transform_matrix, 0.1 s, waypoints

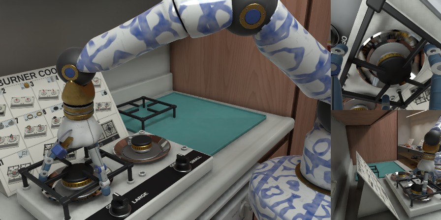R 490 389 93, 14 -1 -99, 99 0 14, 142, tips 0 -83 146, 71 41 147, -71 41 146. Base. Camera -45 715 472, 61 -71 -36, -76 -65 -2
matrix: -0.002 0.991 0.136 0.490 1.000 0.003 -0.010 0.389 -0.010 0.136 -0.991 0.093; gripper: 0.142; thumb: 0.000 -0.083 0.146; index: 0.071 0.041 0.147; middle: -0.071 0.041 0.146
base: 0.000 0.000 0.000

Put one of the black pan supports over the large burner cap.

matrix: 0.006 0.992 0.129 0.490 1.000 -0.004 -0.011 0.389 -0.010 0.129 -0.992 0.100; thumb: 0.000 -0.082 0.147; index: 0.072 0.041 0.146; middle: -0.072 0.041 0.146
